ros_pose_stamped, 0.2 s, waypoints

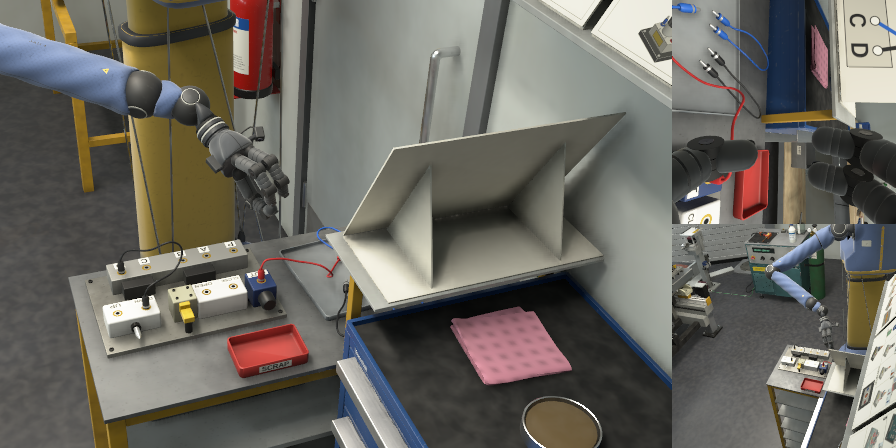R 809 -309 196, 87 20 -46, 49 -17 85, 40, tips 0 -32 159, 15 31 160, -15 30 160. Base. Camera 1937 -1088 1116, -63 52 -57, 60 80 6
pose: {position: {x: 0.8091, y: -0.3088, z: 0.1956}, orientation: {x: 0.620, y: 0.586, z: 0.449, w: 0.264}}
gripper: {position: 0.0400}
thumb: {thumb_x: 0.0000, thumb_y: -0.0320, thumb_z: 0.1586}
index: {index_x: 0.0152, index_y: 0.0306, index_z: 0.1602}
middle: {middle_x: -0.0152, middle_y: 0.0304, middle_z: 0.1600}
base: {forward: 0.0000, left: 0.0000, turn_left: 0.000}

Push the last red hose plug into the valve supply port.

pose: {position: {x: 0.8094, y: -0.2936, z: 0.1978}, orientation: {x: 0.538, y: 0.695, z: 0.373, w: 0.298}}
gripper: {position: 0.0399}
middle: {middle_x: -0.0152, middle_y: 0.0304, middle_z: 0.1599}
